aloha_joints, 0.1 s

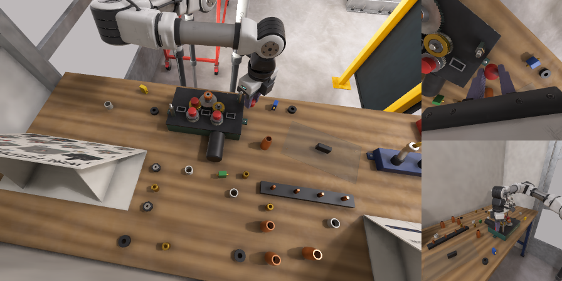R joints 29 103 -83 122 -76 89 -136, 574 224 93, 0 1 -100, -76 65 1, 26. Torso joints 589. Base. Camera 988 156 609, -44 -7 -90, -16 99 0
[0.505, 1.792, -1.446, 2.130, -1.318, 1.550, -2.369, 0.23, 0.589, 0.000, 0.000, 0.000]

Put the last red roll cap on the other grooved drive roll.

[0.621, 1.813, -1.392, 2.126, -1.272, 1.587, -2.371, 0.14, 0.589, 0.000, 0.000, 0.000]
